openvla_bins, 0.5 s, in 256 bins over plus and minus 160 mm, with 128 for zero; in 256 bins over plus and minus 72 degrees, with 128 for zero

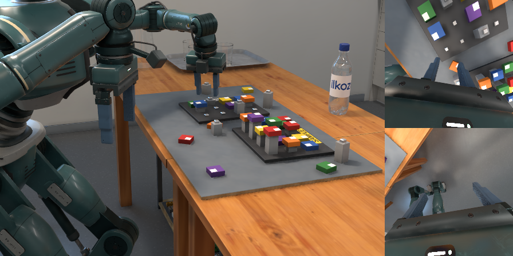R -135 -5 967, 0 94 35, -21 34 -92, 110. L 46 -113 1600, 6 87 49, 94 12 -32, 43. Base. Camera 1308, 0 -94 -35

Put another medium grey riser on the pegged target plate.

128 128 128 128 128 128 255 142 156 77 140 190 141 101 128 128 128
